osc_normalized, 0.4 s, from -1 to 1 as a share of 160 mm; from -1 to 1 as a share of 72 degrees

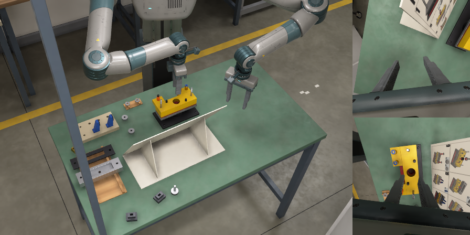R 381 35 182, 0 0 -100, 99 14 0, 38. L 490 285 187, 0 0 -100, -61 -79 0, 68. Base. Camera 1651 -118 1506, -64 8 -77, 10 100 2

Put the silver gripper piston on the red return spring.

[0.000, 0.002, 0.000, -0.002, 0.001, 0.000, 0.41, 0.000, 0.002, 0.000, 0.000, 0.000, 0.000, -0.06, -0.004, -0.271, 0.071]
